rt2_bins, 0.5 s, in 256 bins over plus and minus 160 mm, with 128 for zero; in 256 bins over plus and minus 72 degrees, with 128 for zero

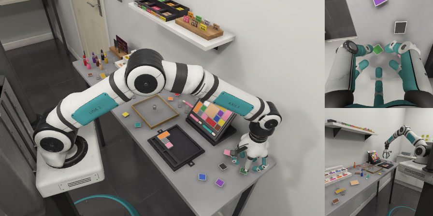R 689 -195 59, 0 0 -100, 71 71 0, 51, tips 0 -34 146, 32 -11 147, 20 27 146, -20 27 146, -32 -11 147. Base. Camera 198 -593 826, 25 70 -67, 94 -34 0

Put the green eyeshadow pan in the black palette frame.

0 130 126 126 128 128 128 172 128 128 128 128 128 128 128 128 128 128 128 128 128 128 128 128 128 128
